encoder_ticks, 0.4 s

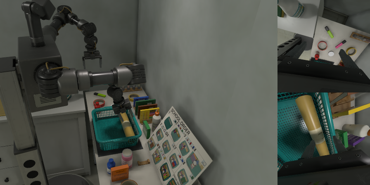R joints 90 8 -121 112 -69 -31 -64, 485 -109 964, 37 -6 -93, 91 -20 37, 59. L joints 124 57 -129 129 -72 8 62, 401 380 1122, 0 0 -100, 100 -10 0, 110. Torso joints 878. Base. Camera 37 -1157 1820, 38 77 -51, 91 -42 4
3077,2134,670,3317,1262,1696,1321,59,3462,2696,583,3521,1233,2141,2755,110,878,0,0,2048

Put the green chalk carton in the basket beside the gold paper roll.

3096,2225,745,3246,1268,1833,1474,59,3462,2697,583,3521,1233,2141,2754,110,878,0,0,2048
